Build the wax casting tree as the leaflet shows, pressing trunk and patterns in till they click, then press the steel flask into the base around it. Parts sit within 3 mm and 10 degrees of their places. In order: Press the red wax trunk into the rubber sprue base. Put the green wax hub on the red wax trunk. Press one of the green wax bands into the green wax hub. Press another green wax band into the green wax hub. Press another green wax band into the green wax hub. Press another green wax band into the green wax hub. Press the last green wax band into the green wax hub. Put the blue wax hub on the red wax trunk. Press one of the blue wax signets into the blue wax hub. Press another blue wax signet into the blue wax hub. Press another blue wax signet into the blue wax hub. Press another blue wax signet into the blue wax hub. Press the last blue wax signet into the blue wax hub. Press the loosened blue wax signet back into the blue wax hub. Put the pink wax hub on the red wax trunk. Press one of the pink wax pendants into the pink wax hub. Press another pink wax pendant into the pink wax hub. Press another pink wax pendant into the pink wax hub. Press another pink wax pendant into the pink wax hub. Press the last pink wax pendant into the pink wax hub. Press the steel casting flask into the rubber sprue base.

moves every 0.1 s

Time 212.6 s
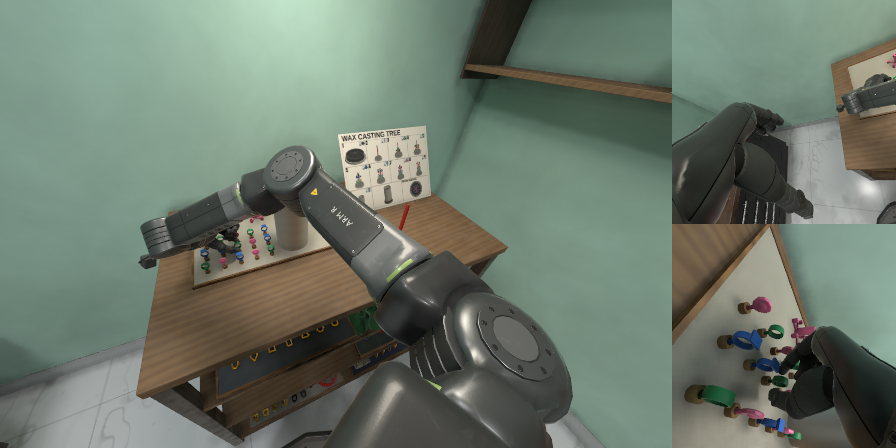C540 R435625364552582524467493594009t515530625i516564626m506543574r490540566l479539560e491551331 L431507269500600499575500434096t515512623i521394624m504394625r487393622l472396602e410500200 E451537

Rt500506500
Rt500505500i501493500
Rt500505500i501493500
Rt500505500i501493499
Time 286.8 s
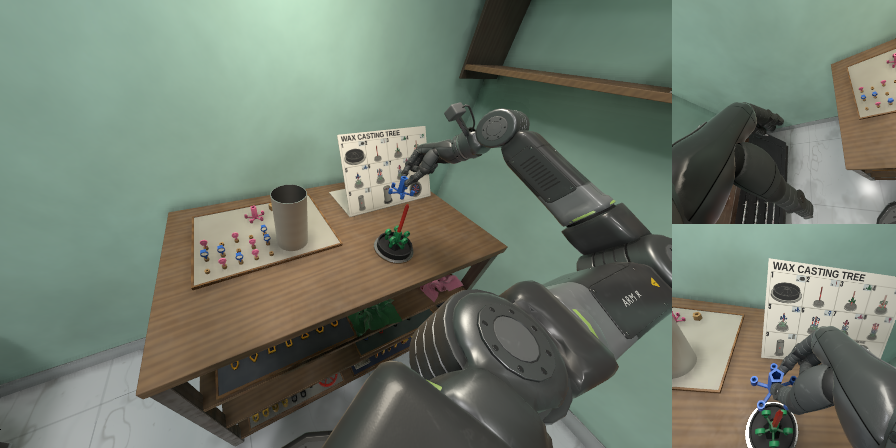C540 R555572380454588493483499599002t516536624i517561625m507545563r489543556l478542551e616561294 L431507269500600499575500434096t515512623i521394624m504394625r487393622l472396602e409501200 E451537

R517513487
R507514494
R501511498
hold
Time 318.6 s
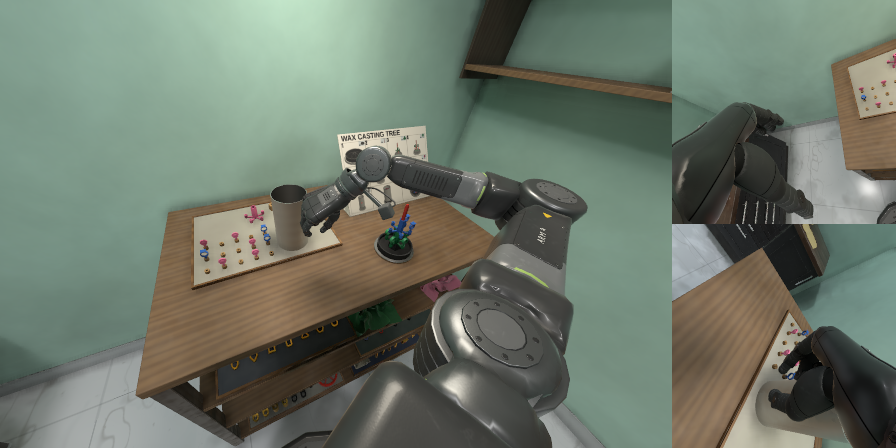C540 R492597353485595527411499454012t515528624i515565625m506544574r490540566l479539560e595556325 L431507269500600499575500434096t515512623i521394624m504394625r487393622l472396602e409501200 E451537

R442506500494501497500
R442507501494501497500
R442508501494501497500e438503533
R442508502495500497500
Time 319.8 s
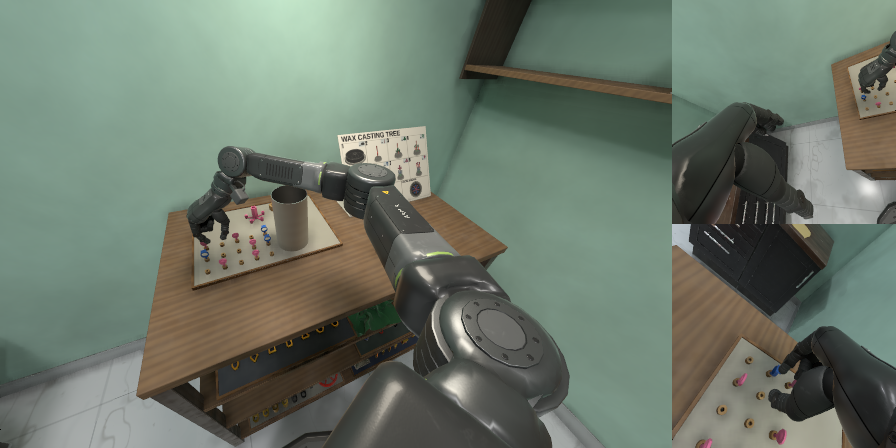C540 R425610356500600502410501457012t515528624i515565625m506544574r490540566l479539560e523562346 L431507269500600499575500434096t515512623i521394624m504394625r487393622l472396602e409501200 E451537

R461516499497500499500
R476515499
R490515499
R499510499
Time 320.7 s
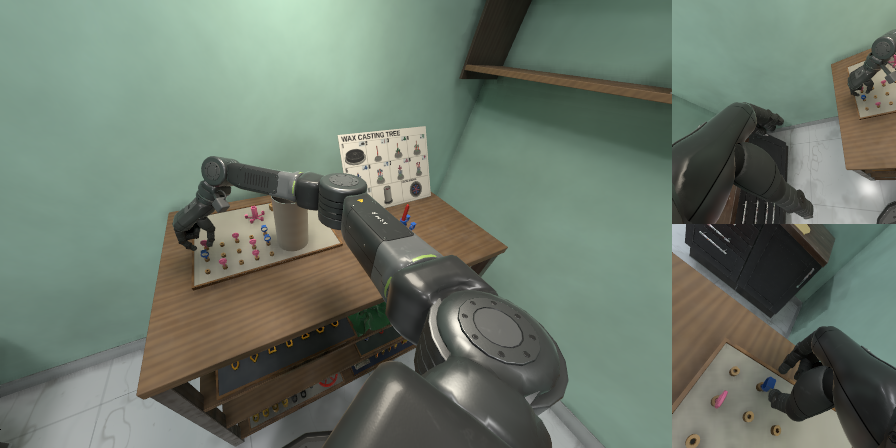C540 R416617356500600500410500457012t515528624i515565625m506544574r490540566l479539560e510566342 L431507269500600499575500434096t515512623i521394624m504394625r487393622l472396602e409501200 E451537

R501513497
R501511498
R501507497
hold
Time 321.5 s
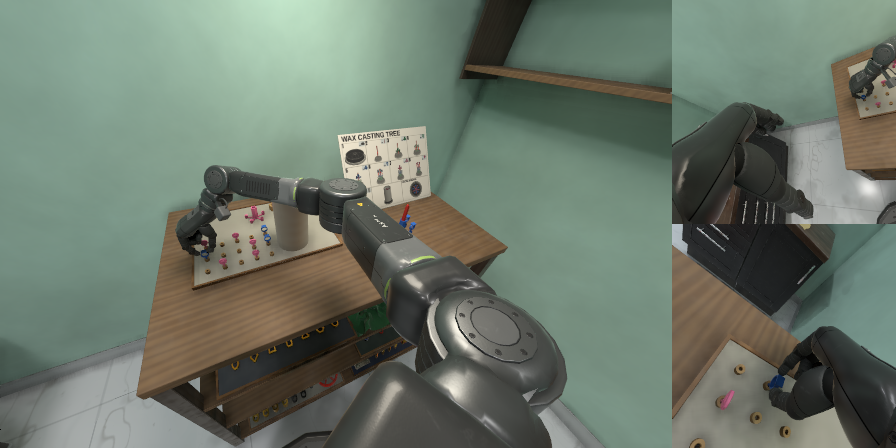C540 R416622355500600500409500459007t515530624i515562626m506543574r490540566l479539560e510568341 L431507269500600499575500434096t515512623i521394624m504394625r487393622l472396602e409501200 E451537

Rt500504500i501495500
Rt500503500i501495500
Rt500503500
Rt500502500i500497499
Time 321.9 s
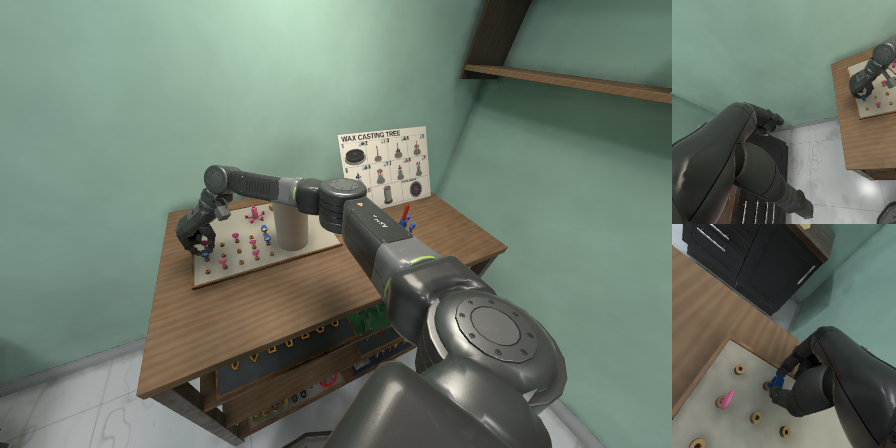C540 R416622355500600500409500459004t515532624i516559626m506543574r490540566l479539560e510568341 L431507269500600499575500434096t515512623i521394624m504394625r487393622l472396602e409501200 E451537

Rt501506498i501493497m500500498r500500498l500501498
Rt501511497i502489496m500500497r500500497l501500497
Rt501511496m500500497r500500497l501500497
R501498498t501511497i501489497m500500497r500500497l501500497
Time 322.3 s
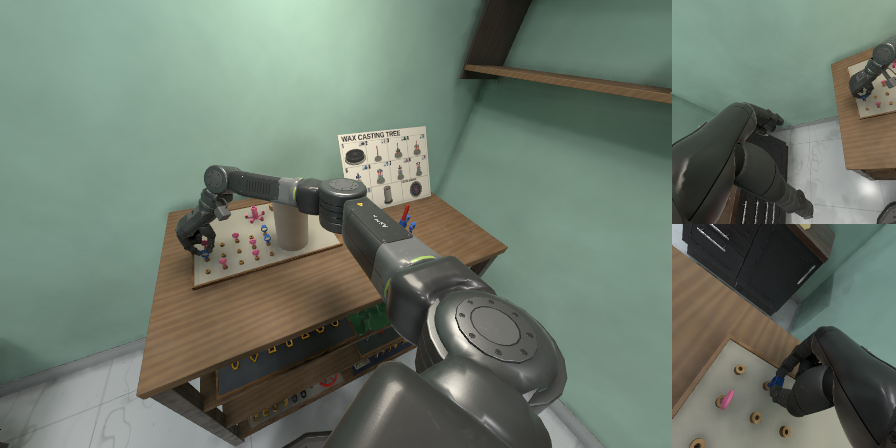C540 R416622355500600500409500459002t515533624i517558625m506544571r490540563l479539557e510568341 L431507269500600499575500434096t515512623i521394624m504394625r487393622l472396602e409501200 E451537

R501491498m500500497r500500497
R501484499m500500497r500500497l500500498
R501480499i502489496m500500497r500500497l500500498
R501482498
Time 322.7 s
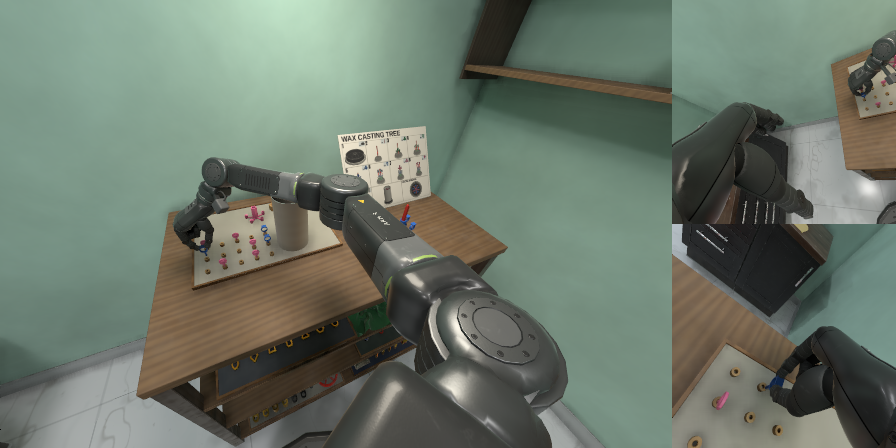C540 R416616355500600500409500459002t515533624i516557626m506544567r490540559l479539554e511566342 L431507269500600499575500434096t515512623i521394624m504394625r487393622l472396602e409501200 E451537

R501488497m500500497r500501497l500501498
hold
Rm500500497l500501498
Rm500501498r499501499l500501499
hold
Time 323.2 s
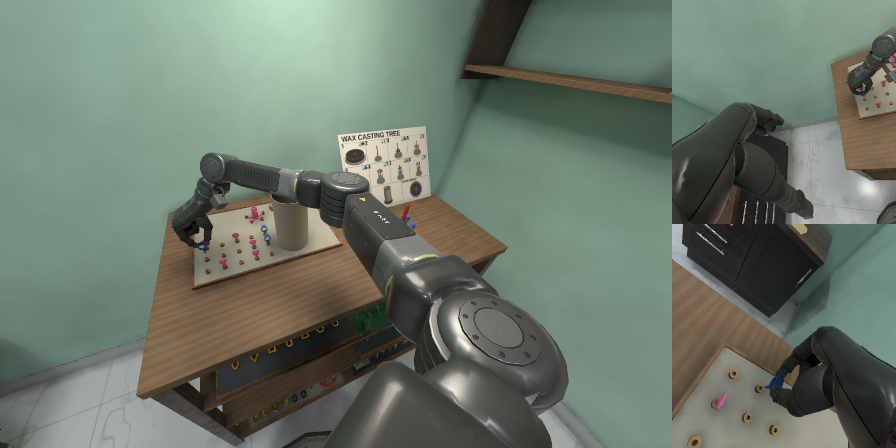C540 R416614355500600500409500459002t515533624i516557625m507544564r490541557l479541552e511565342 L431507269500600499575500434096t515512623i521394624m504394625r487393622l472396602e409501200 E451537

hold
Rr500502499l500501499
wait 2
R504494497e498495500
R509487495
R522481492
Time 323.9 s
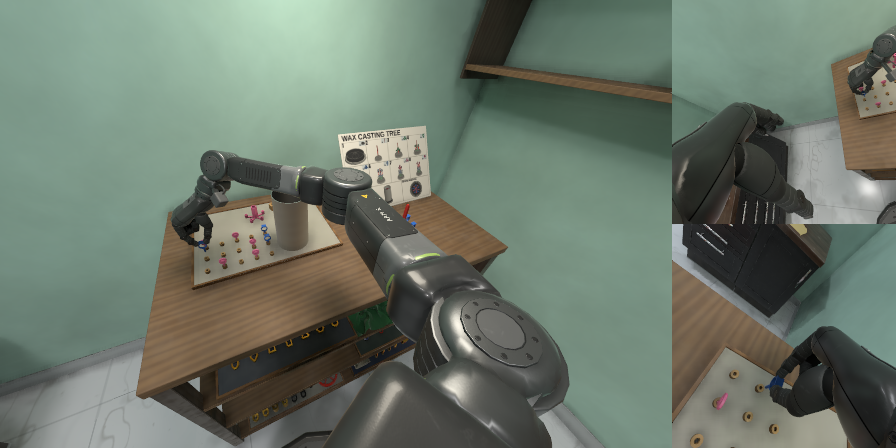C540 R418612355500600500409500459003t515533624i516557625m507545563r490543556l478542551e513563343 L431507269500600499575499434096t515512623i521394624m504394625r487393622l472396602e410501200 E451537

R536480488500499500500
R548480488
R554479488500499500500
R557479491500499500500e552492505
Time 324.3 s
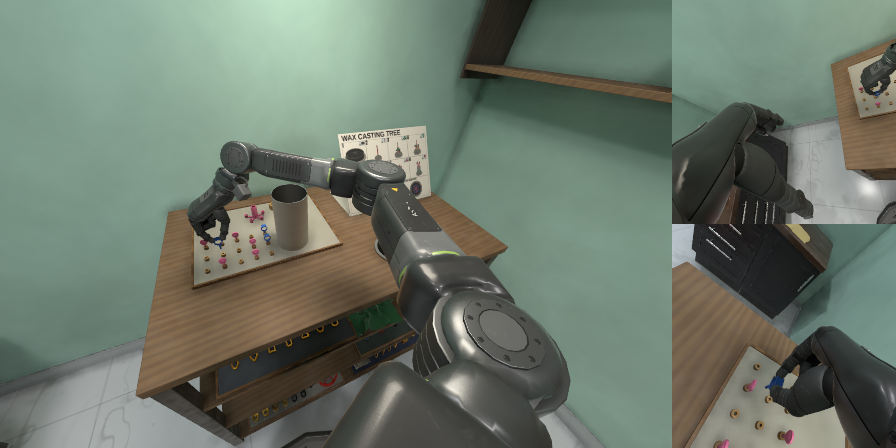C540 R434604351500600500409500458003t515533624i516557625m507545563r490543556l478542551e531560347 L431507269500600499575500434096t515512623i521394624m504394625r487393622l472396602e410501200 E451537

R559479493e552493501
R558480498499498500500e547494498
R558480501e546495495
R558482506
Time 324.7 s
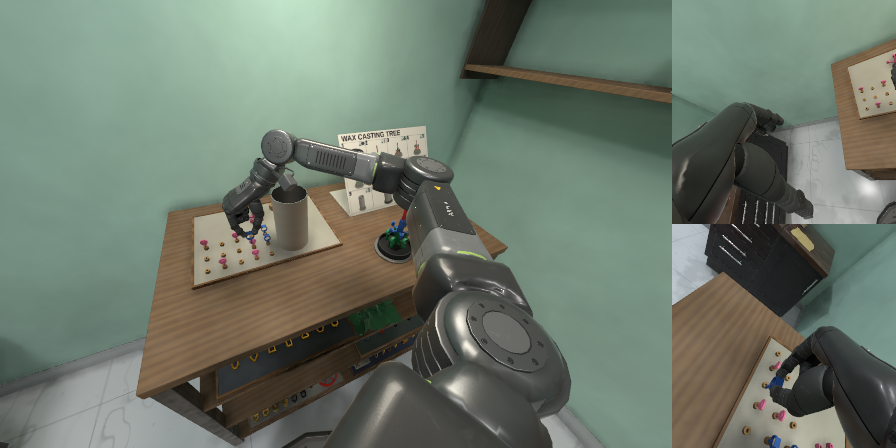C540 R456596350499600500410499456003t515533624i516557625m507545563r490543556l478542551e553557346 L431507269500600499575499434096t515512623i521394624m504394625r487393622l472396602e409501200 E451537

R558482509499499499500
R557483514
R557485518499498499500
R555488522
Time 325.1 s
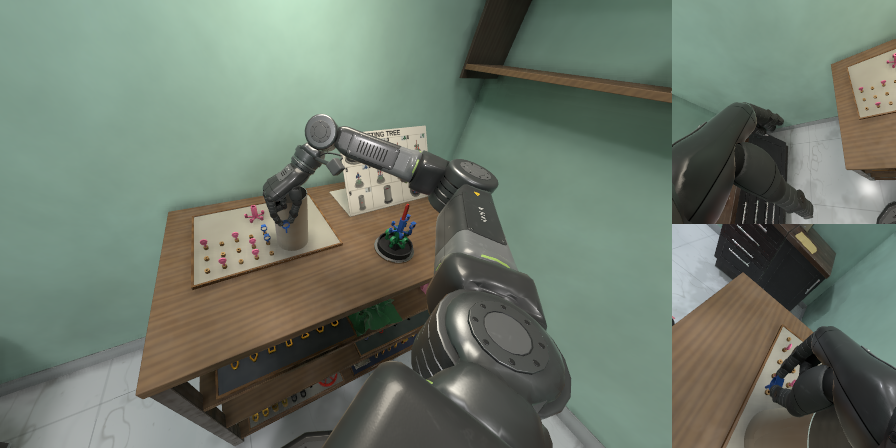C540 R478590355499600500411499455003t515533624i516557625m507545563r490543556l478542551e570556341 L431507269500600499575500434096t515512623i521394624m504394625r487393622l472396602e409501200 E451537

R555490525
R554493527500499500500
R553495527
R553497528500498499500
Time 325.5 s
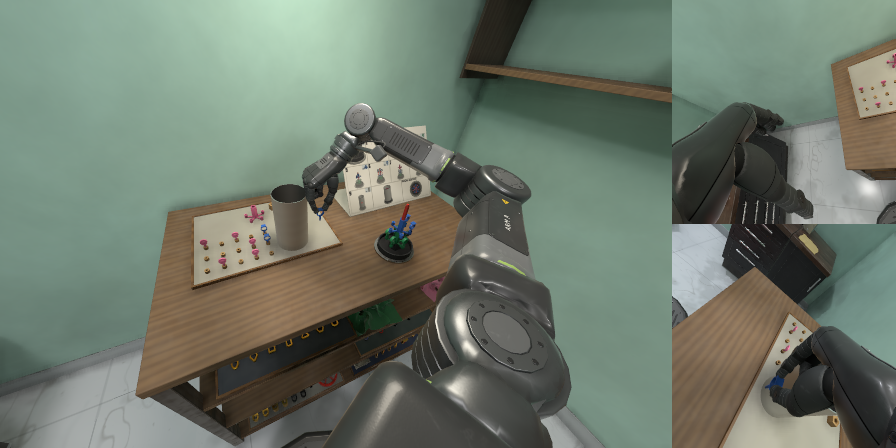C540 R499587366499600500411499454003t515533624i516557625m507545563r490543556l478542551e581556336 L431507269500600499575500434096t515512623i521394624m504394625r487393622l472396602e409501200 E451537

R554499528
R555502526
R555505523500499500500
R557506520
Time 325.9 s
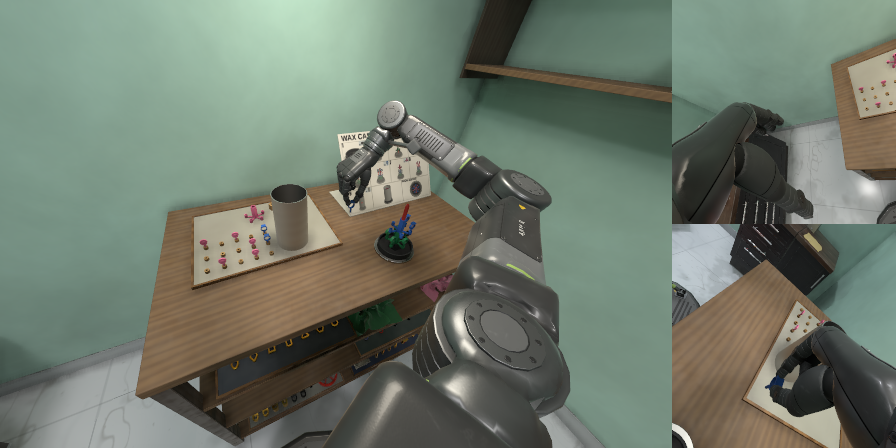C540 R520588377499600499412499453003t515533624i516557625m507545563r490543556l478542551e587556332 L431507269500600499575500434096t515512623i521394624m504394625r487393622l472396602e409501200 E451537

R557508516500499500500
R558510512500499499500
R557512508500498499500
R551513504
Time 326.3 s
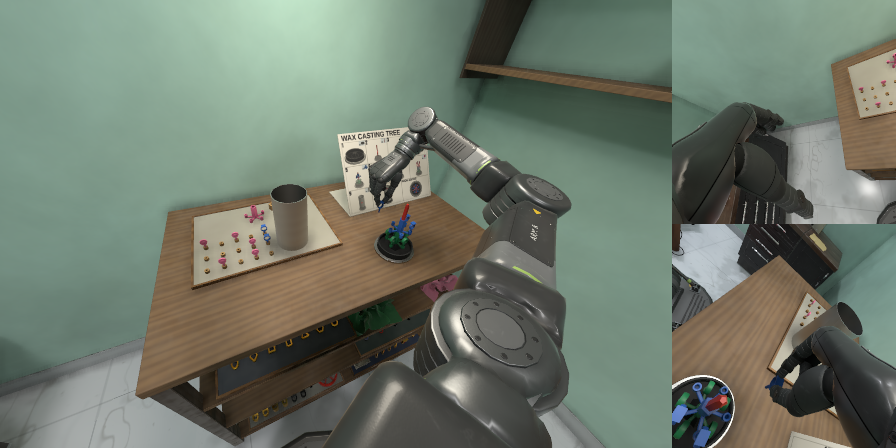C540 R543591382499600499413498451003t515533624i516557625m507545563r490543556l478542551e592556328 L431507269500600499575500434096t515512623i521394624m504394625r487393622l472396602e409501200 E451537

R540513501
R524515499
R511515498
R502511498
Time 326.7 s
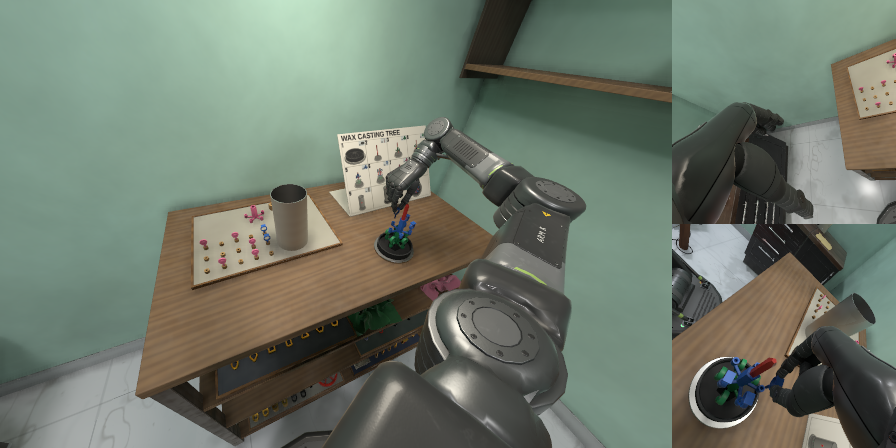C540 R554597383499600499413499451003t515533624i516557625m507545563r490543556l478542551e595556325 L431507269500600499575500434096t515512623i521394624m504394625r487393622l472396602e409501200 E451537

hold
hold
hold
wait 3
R499499499t502511496
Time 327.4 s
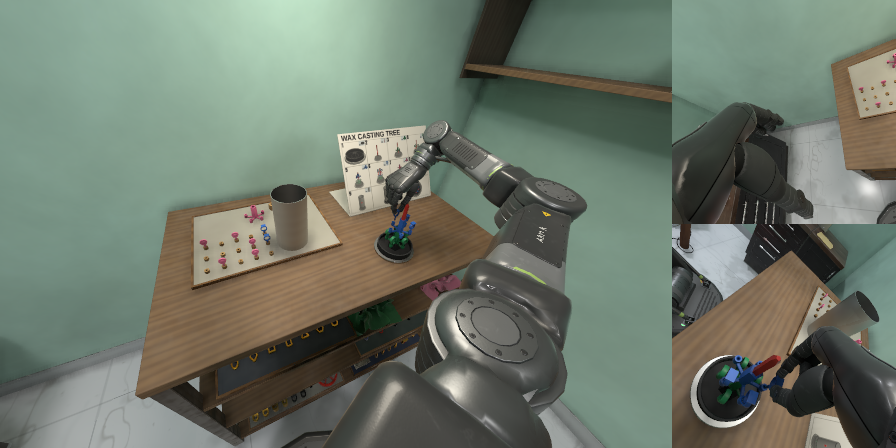C540 R554598383499600499413499451003t515533624i516557625m507545563r490543556l478542551e595556325 L431507269500600499575500434096t515512623i521394624m504394625r487393622l472396602e409501200 E451537

hold
hold
R500500498
hold
hold
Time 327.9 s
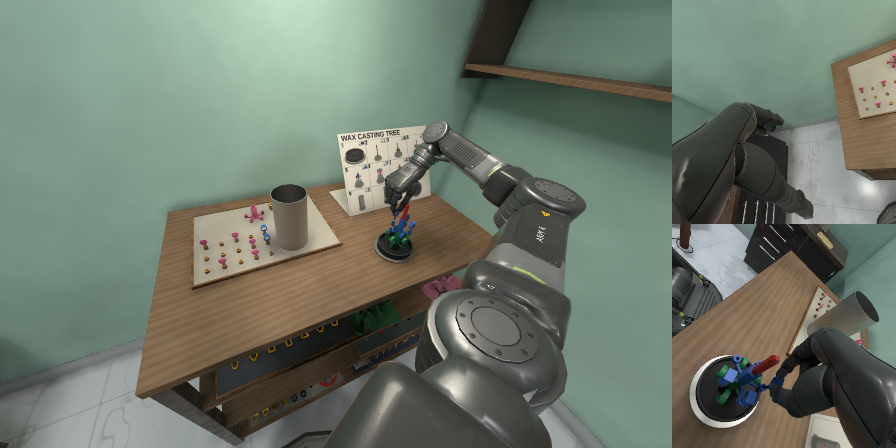C540 R554598383499600499413499451003t516533624i516557626m507545563r490543556l478542551e595556325 L431507269500600499575500434096t515512623i521394624m504394625r487393622l472396602e409501200 E451537

R500501498499499502500
R500503497499498503500
R500507497
R500509498
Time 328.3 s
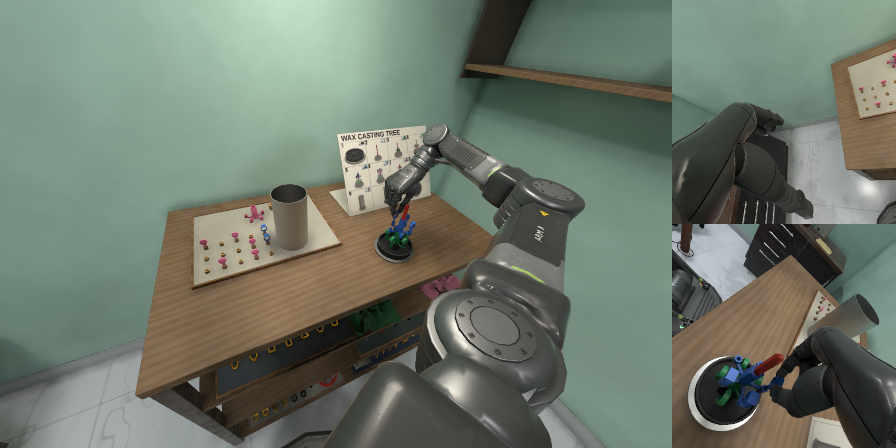C540 R553600383497600498414496449003t516533624i516557626m507545563r490543556l478542551e595556325 L431507269500600499575500434096t515512623i521394624m504394625r487393622l472396602e409501200 E451537

R500509498
R500508498
R500505498
hold
R501500499
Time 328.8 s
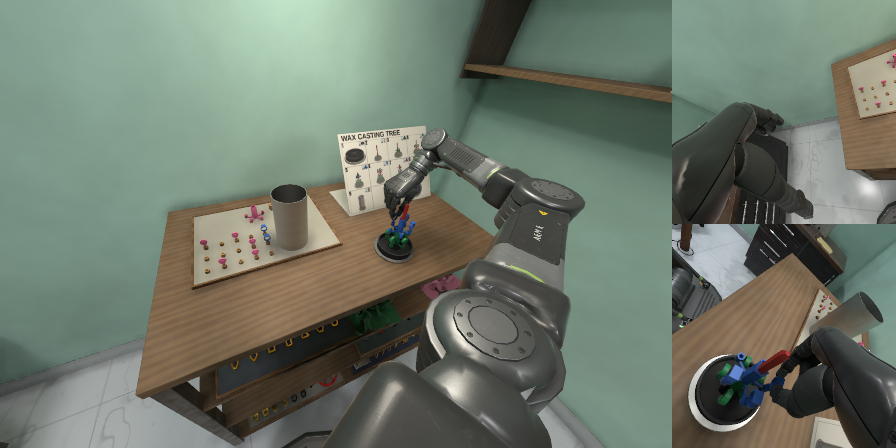C540 R553602383497600498414496449003t516533624i516557625m507545563r490543556l478542551e595556326 L431507269500600499575500434096t515512623i521394624m504394625r487393622l472396602e409501200 E451537

R501498499
hold
R500498498
hold
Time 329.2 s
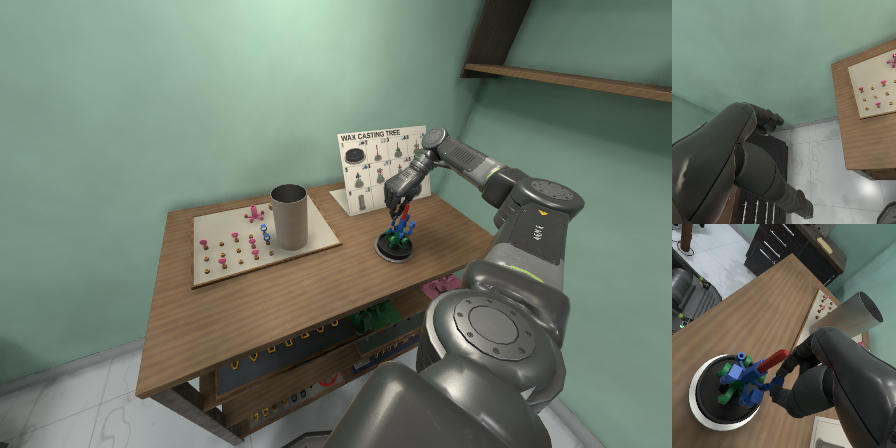C540 R554602383497600498414496449003t516533624i516557625m507545563r490543556l478542551e595556325 L431507269500600499575499434096t515512623i521394624m504394625r487393622l472396602e409501200 E451537

hold
hold
Rt500505499i501495499
Rt499500500i500499500
Rt500499500i500501500
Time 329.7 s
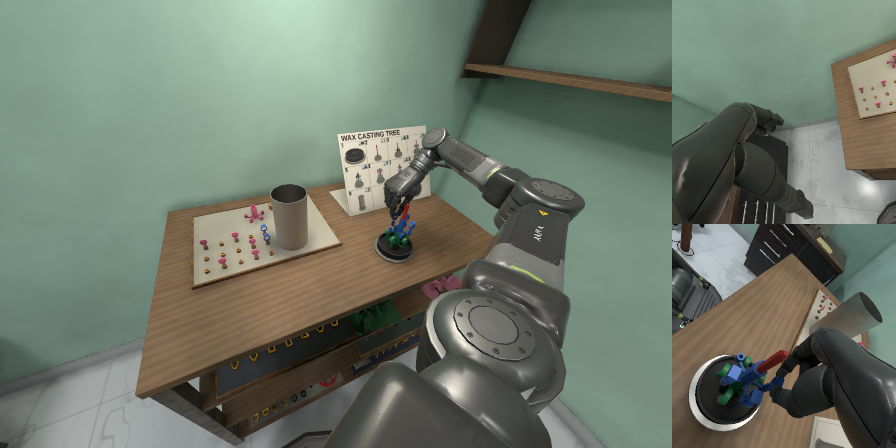C540 R554602383497600498414496449004t516533624i516558626m507545563r490543556l478542551e595556325 L431507269500600499575500434096t515512623i521394624m504394625r487393622l472396602e409501200 E451537

Rt501499500i500501500
Rt501498500i500502500
Rt500498500i499502500
Rt500498500
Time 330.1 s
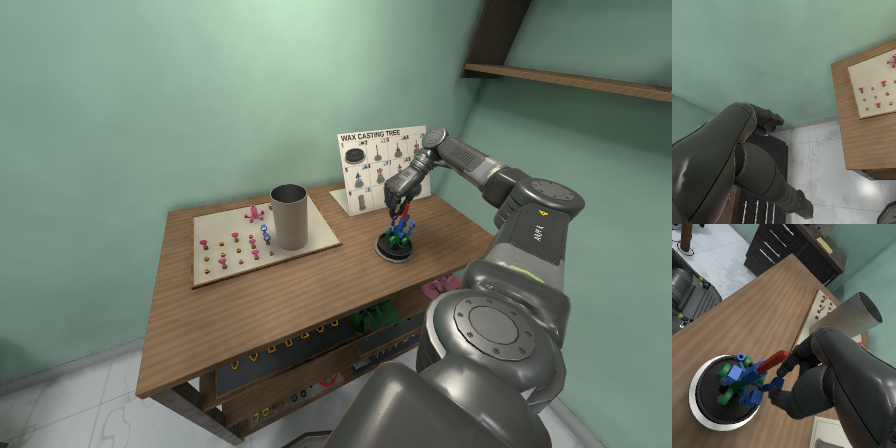C540 R554602383497600498414496449007t516530624i516560626m507545563r490543556l478542551e595556325 L431507269500600499575500434096t515512623i521394624m504394625r487393622l472396602e409501200 E451537

Rt499499500i499504499m500501503r500499502l500499501
Rt499500500m500500505r500498506l501498505
Ri500503500m500499504r500499504l500498504
Rm500498506r500497504l501498506
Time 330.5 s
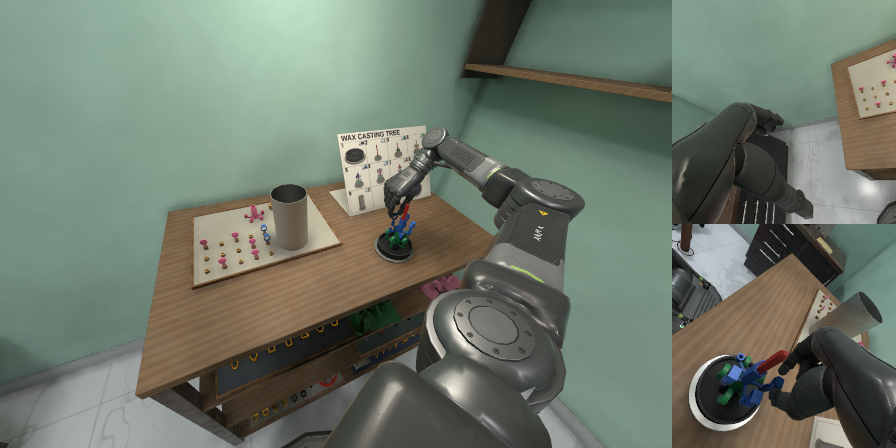C540 R554602383497600498414496449010t515529624i515564625m507545568r490541560l478540554e595556325 L431507269500600499575500434096t515512623i521394624m504394625r487393622l472396602e409501200 E451537

R501498499m500499505r500498504
R501494500500501500500m500500505l501500504
R499487500500502501500l500500502
R492482504502505501500t500499501r500500502
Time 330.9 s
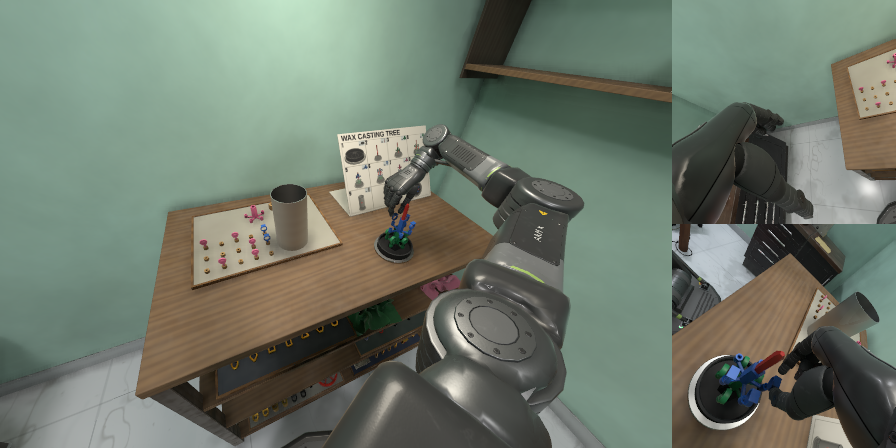C540 R554600383496600497413496450010t515530624i515565626m507544573r490539564l479539559e594556326 L431507269500600499575500434096t515512623i521394624m504394625r487393622l472396602e409501200 E451537

R482480511504510502500r500501501
R472480518505514502500r500501501
R465481522506517503500r500501501
R460483523507518503500
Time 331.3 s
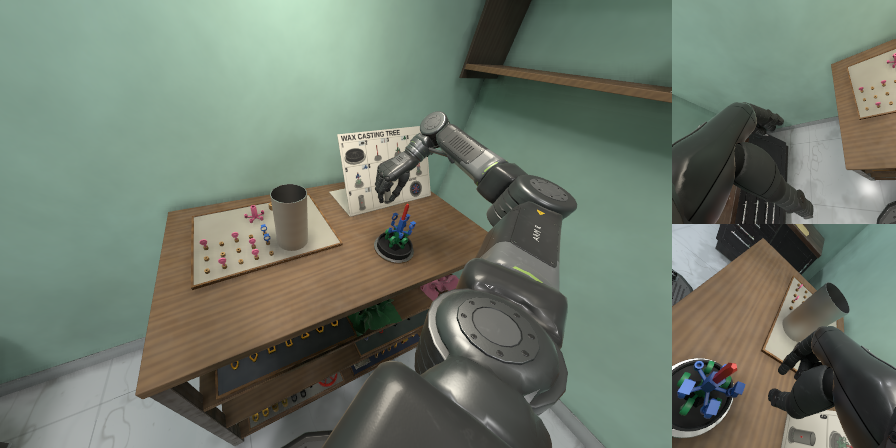C540 R544592390494600504406496465011t515529625i515565626m507544574r490540566l478539559e592556328 L431507269500600499575500434096t515512623i521394624m504394625r487393622l472396602e409501200 E451537

R457485523508519503500
R455486521508519502500
R454487520508519502500
R453489519508520502500
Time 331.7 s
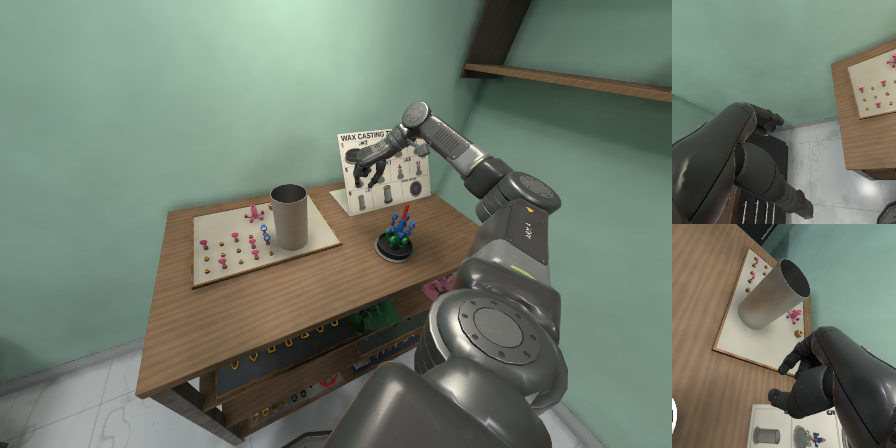C540 R527587400494599515401495489011t515529625i515565626m507544574r490540566l478539559e588556331 L431507269500600499575500434096t515512623i521394624m504394625r487393622l472396602e409501200 E451537

R452491518508520501500
R451493516508519500500
R450494514509519500500
R449496512509519499500e472500516
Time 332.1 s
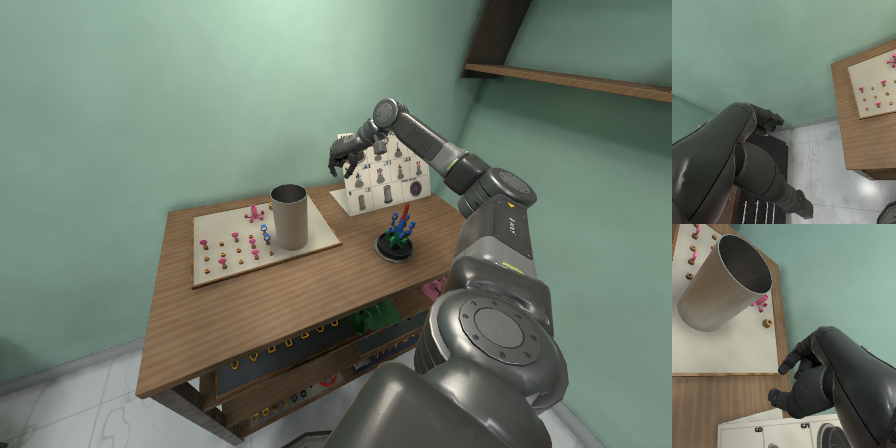C540 R508584408499597526401495515011t515529625i515565626m507544574r490540566l478539559e581557336 L431507269500600499575500434096t515512623i521394624m504394625r487393622l472396602e409501200 E451537

R448498510509519499500e468497517
R447500508508519498500e461499518
R447503505508519498500e455501519
R447506501508519497500e452501517
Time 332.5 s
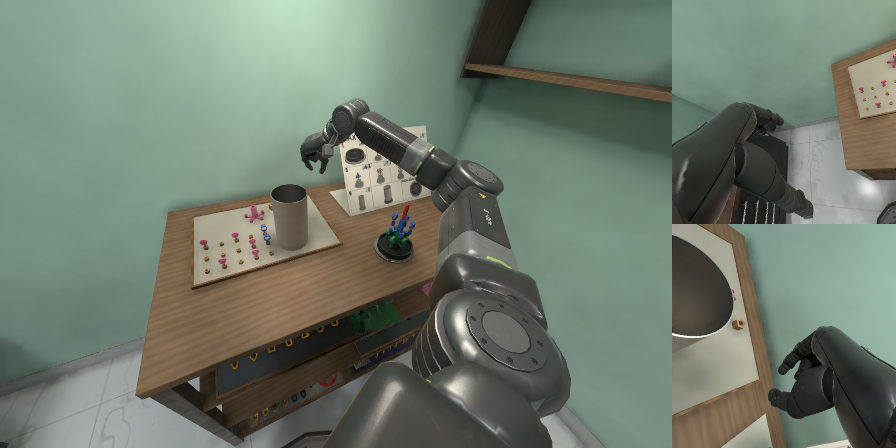C540 R488584412509593534408494539011t515529625i515565626m507544574r490540566l478539559e569557342 L431507269500600499575500434096t515512623i521394624m504394625r487393622l472396602e409501200 E451537

R447510498508520497500
R447513494508520496500
R449517489507520495500
R452520483507519495500
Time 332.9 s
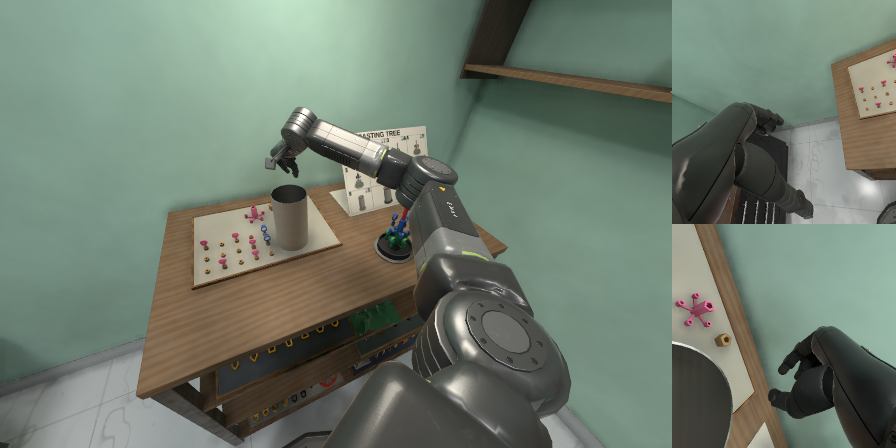C540 R468588411523589539421494561011t515529625i515565626m507544574r490540566l478539559e549557347 L431507269500600499575500434096t515512623i521394624m504394625r487393622l472396602e409501200 E451537

R457525478507519495500
R463528473506519495500
R469531469506519494500e444510494
R477532466505519494500e445511492
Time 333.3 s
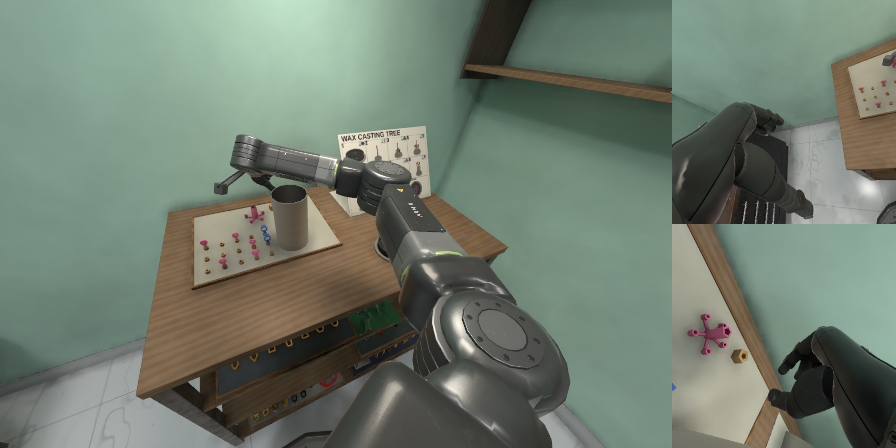C540 R454599402538584538439493579011t515529625i515565626m507544574r490540566l478539559e529561347 L431507269500600499575500434096t515512623i521394624m504394625r487393622l472396602e409501200 E451537

R483534463505519493500e450514489
R490534463504519494500
R496532466504517494500
R500528474502513495500
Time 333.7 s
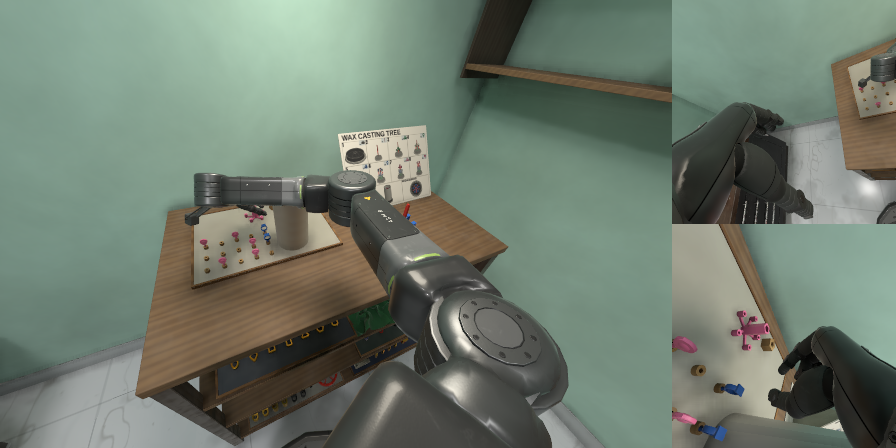C540 R450611389553579531459492591011t515529625i515565626m507544574r490540566l478539559e514566343 L431507269500600499575499434096t515512623i521394624m504394625r487393622l472396602e410500200 E451537

R501524485501508496500
R501516493
R501507497
hold
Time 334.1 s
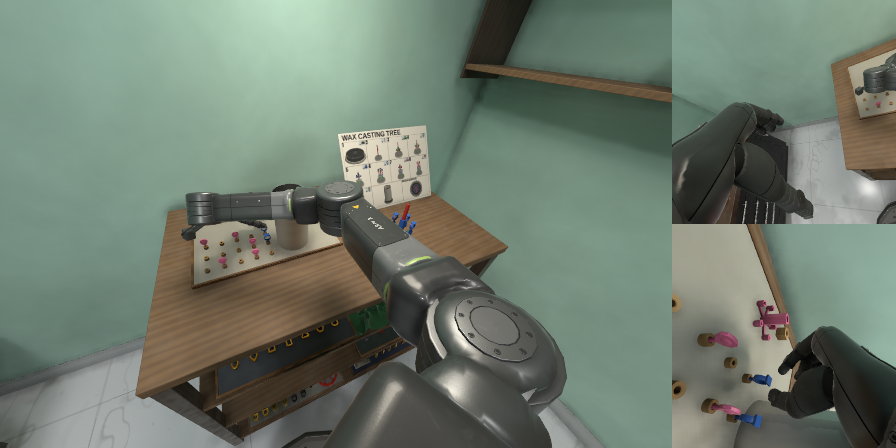C540 R450618385558576528466492594011t515529625i515565626m507544574r490540566l478539559e510570341 L431507269500600499575500434096t515512623i521394624m504394625r487393622l472396602e410500200 E451537

hold
hold
R500506498
R500513498500500501500
R500517498
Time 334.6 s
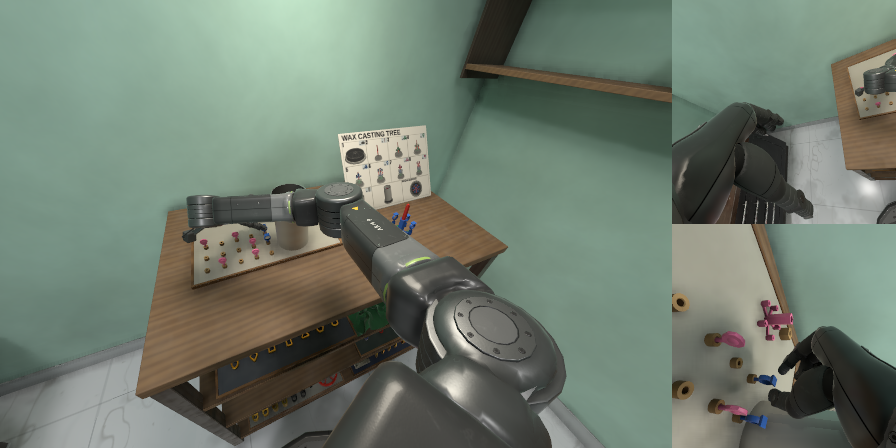C540 R450620385558577527466492594011t515529625i515565626m507544574r490540566l478539559e509571341 L431507269500600499575500434096t515512623i521394624m504394625r487393622l472396602e410500200 E451537

R500515498
R501510498
hold
R501499499
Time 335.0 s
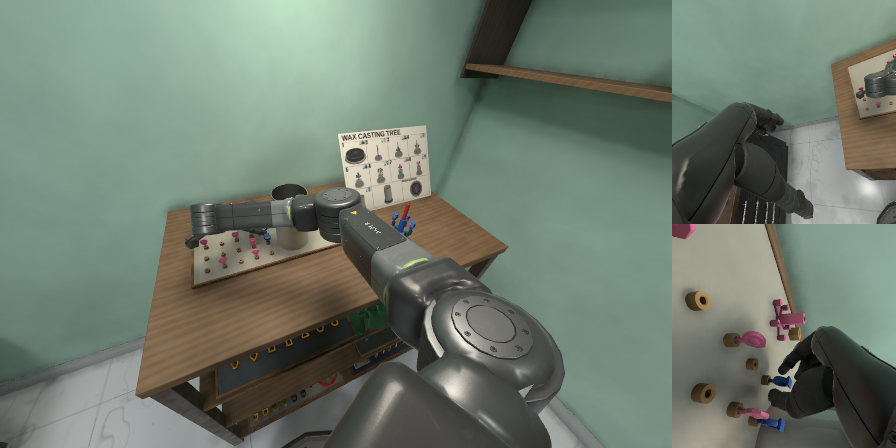C540 R450625384558577528466492594011t515529625i515565626m507544574r490540566l478539559e509573340 L431507269500600499575500434096t515512623i521394624m504394625r487393622l472396602e410500200 E451537

Rt500505500i500496500
Rt500507500i500494500
Rt500507500i501494500
Rt500507500i501494500
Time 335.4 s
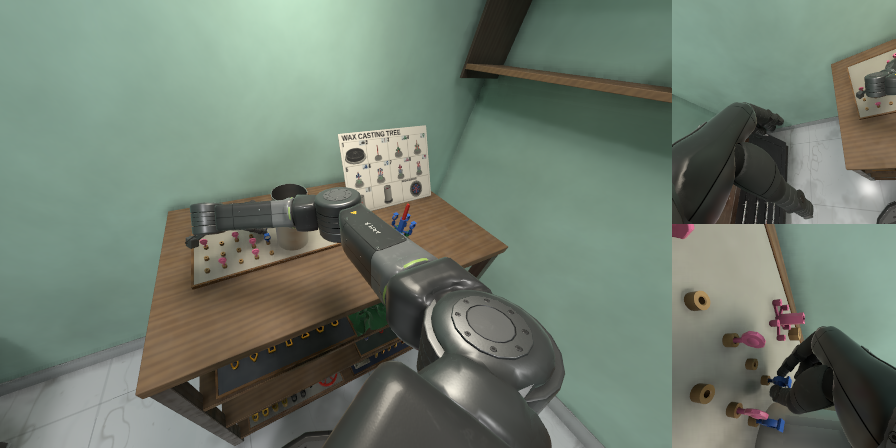C540 R450625385558577528466492594002t515535625i516559626m507544574r490540566l478539559e509573340 L431507269500600499575500434096t515512623i521394624m504394625r487393622l472396602e410501200 E451537

Rt500506499i501494500
Rt500507500i501494500
R501498498t500503499i500496499
R501492498t501508498i501493498r500500499
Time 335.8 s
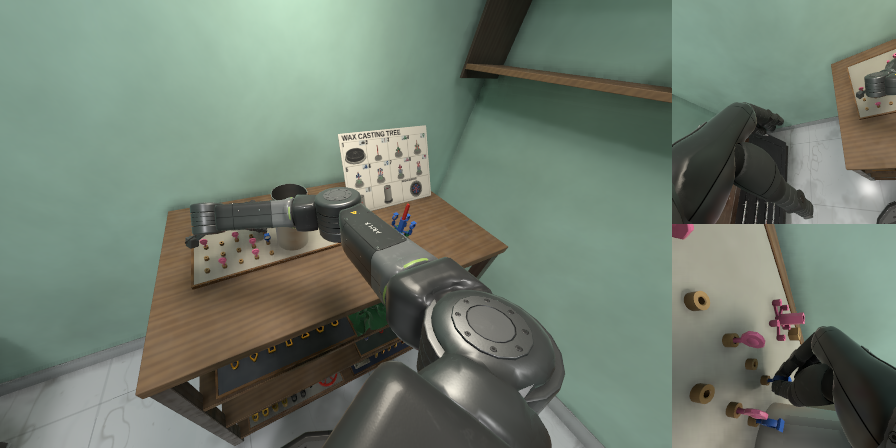C540 R450624384558577528466492594000t515540625i517554626m507544574r490540566l478539559e509573340 L431507269500600499575500434096t515512623i521394624m504394625r487393622l472396602e410501200 E451537

R500484499t501513495i502489495m500500497r500500497l501500497
R500480499t501510497i502492497e495489500
R500482498i501492497m500500497r500500497
R501488498m500500497r500500497l501501497
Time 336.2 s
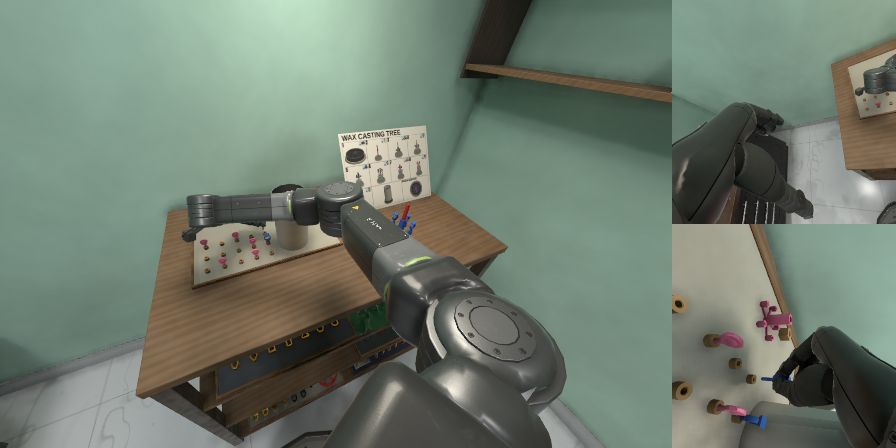C540 R450618385558577528466492594000t515543624i517553625m507544571r490540563l479539557e510570341 L431507269500600499575500434096t515512623i521394624m504394625r487393622l472396602e410501200 E451537

Rm500500497
Rt501509497i501491497m500500497r500500497l500500498
Rm500500497r500500497l500500498
Rm500500497l500500498
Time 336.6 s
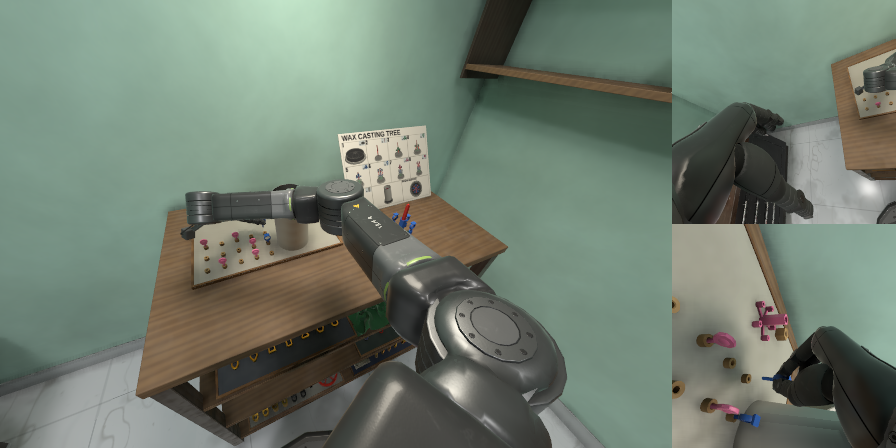C540 R450617385558577528466492594000t515543624i516553626m507544567r490540559l479539554e510569341 L431507269500600499575500434096t515512623i521394624m504394625r487393622l472396602e410501200 E451537

Rm500500497r500501498l500501498
Rm500500497
R501500498m500501498r499501498l500501499
Rr499501499l500501499
hold
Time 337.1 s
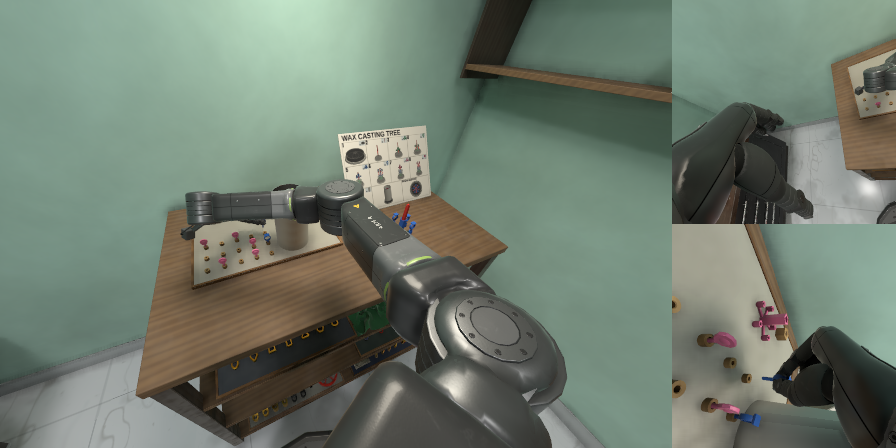C540 R450617385558577528466492594000t515543624i516553626m507545563r490543556l478541551e510569341 L431507269500600499575500434096t515512623i521394624m504394625r487393622l472396602e410501200 E451537

Rr500502499
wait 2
R501487499
R501474500
R501458504501499500500
R502450507501498499500
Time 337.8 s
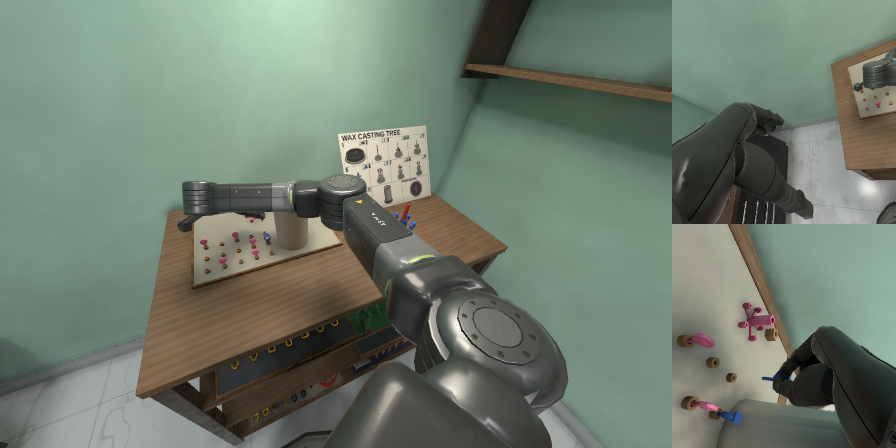C540 R450611385557577528466492594000t515543624i516553626m507545563r490543556l478541551e511566342 L431507269500600499575500434096t515512623i521394624m504394625r487393622l472396602e410501200 E451537

R505445510e500473502
R509444510500498499500e503472502
R516445510500498499500e510474503
R524448508500498499500e517478504
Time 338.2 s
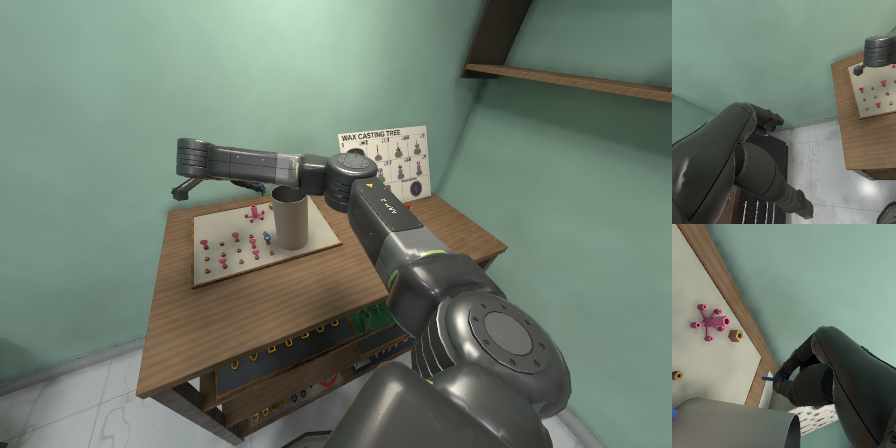C540 R452590389558576530463492593000t515543624i516553626m507545563r490543556l478541551e514555343 L431507269500600499575500434096t515512623i521394624m504394625r487393622l472396602e410500200 E451537

R535457504500498499500e527484507
R544466500e536489508
R551479495501498499500e546495507 Le500501500
R555488491t501511496i502489496e549499505
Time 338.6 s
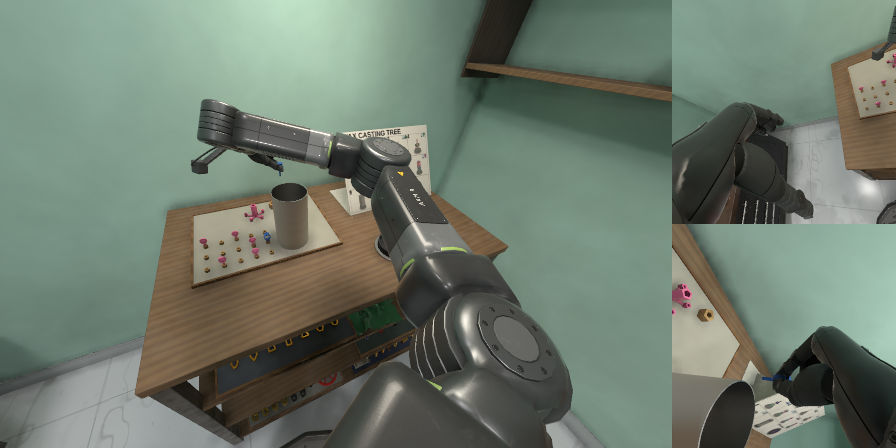C540 R469573391557575532460492591000t515543624i516553626m507545563r490543556l478541551e530549346 L431506269500600499575499434096t515512623i521394624m504394625r487393622l472396602e410500200 E451537

R557498487500498499500t501512495i502488495e552503502
R557505485500499499500t501514495i502486495e553507499
R555510484500499499500i503486494
R554513483500499499500t502514495
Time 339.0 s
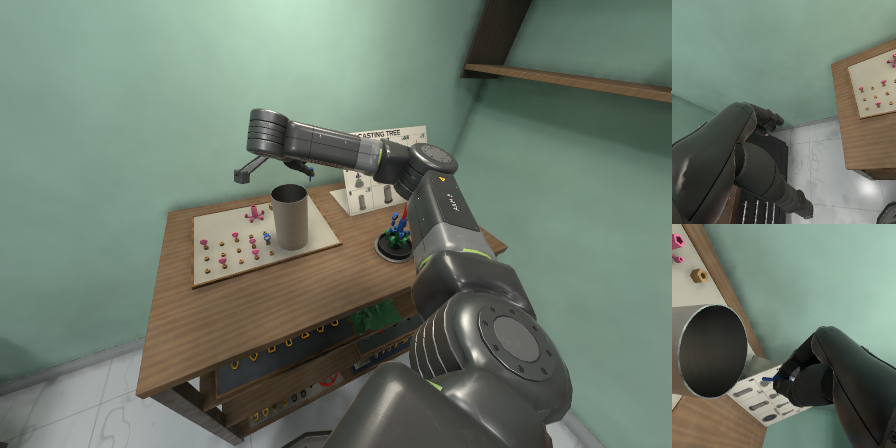C540 R491574386557575534458491590000t514543624i517552626m507545563r490543556l478541551e552552346 L431507269500600499575499434096t515512623i521394624m504394625r487393622l472396602e410500199 E451537

R554515483500498499500
R554517482
R554518482500499499500
R553518482500499499500
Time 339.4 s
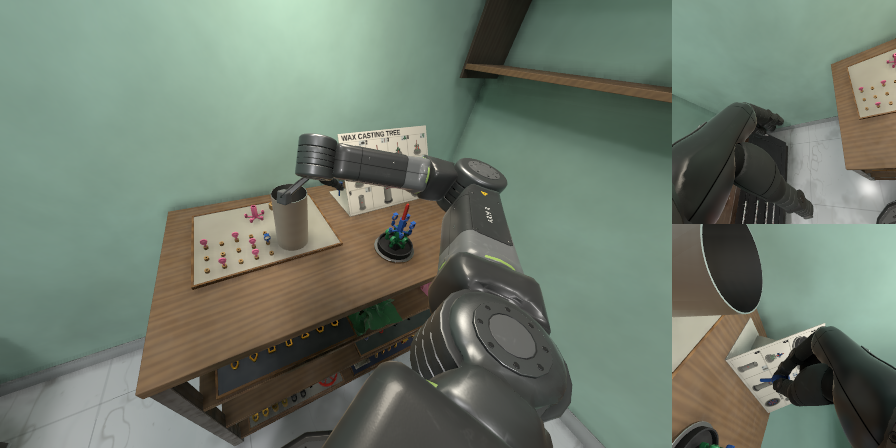C540 R511581380557574536455491589000t515543624i519552625m507545563r490543556l478541551e574555340 L431507269500600499575499434096t515512623i521394624m504394625r487393622l472396602e410500199 E451537

R553517482500498499500
R553517482
R554517482500498500500
R554516483e548503453
